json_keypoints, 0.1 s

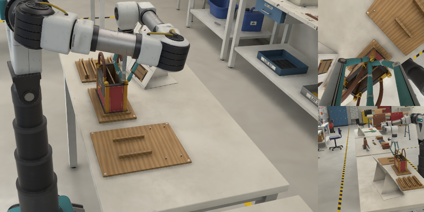R 396 33 159, 5 7 -100, -99 -11 -6, 8, tips 0 -13 199, -4 10 194, -9 1 197. Base. Camera -138 -1256 909, 41 75 -53, 90 -43 8
{"arm": {"points": [389.4, 24.4, 278.4, 410.0, 34.3, 159.7, 381.7, 31.1, 158.0], "thumb": [0.0, -12.6, 198.7], "index": [-4.0, 9.6, 194.4], "middle": [-9.0, 0.6, 197.3]}, "base": [0.0, 0.0, 0.000]}

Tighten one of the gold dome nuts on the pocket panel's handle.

{"arm": {"points": [389.5, 22.3, 277.9, 414.6, 32.3, 159.5, 377.6, 28.2, 157.2], "thumb": [0.0, -14.9, 198.7], "index": [12.1, 12.6, 199.2], "middle": [-12.1, 8.1, 198.7]}, "base": [0.0, -0.3, 0.000]}
